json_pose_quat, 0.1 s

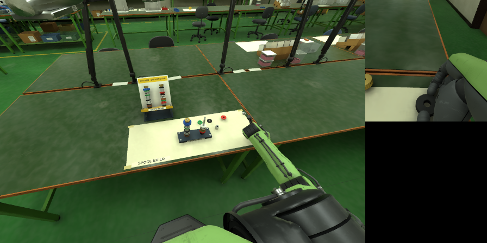R 431 -594 -1, 39 -19 -90, -44 -90 0, 17, tips 17 24 106, 17 67 108, 6 44 73, -10 40 65. Base. Head -18 48. Camera 125 -25 663, 64 -21 -74, -31 -95 0
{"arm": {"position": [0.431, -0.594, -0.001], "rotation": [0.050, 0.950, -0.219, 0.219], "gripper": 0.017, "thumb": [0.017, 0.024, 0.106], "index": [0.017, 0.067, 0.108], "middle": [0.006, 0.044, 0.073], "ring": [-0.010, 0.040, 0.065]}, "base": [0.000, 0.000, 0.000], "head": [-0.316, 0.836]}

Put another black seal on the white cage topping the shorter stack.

{"arm": {"position": [0.431, -0.594, 0.006], "rotation": [0.053, 0.947, -0.232, 0.218], "gripper": 0.002, "thumb": [0.017, 0.032, 0.104], "index": [0.018, 0.058, 0.104], "middle": [0.006, 0.044, 0.070], "ring": [-0.010, 0.040, 0.062]}, "head": [-0.314, 0.834]}
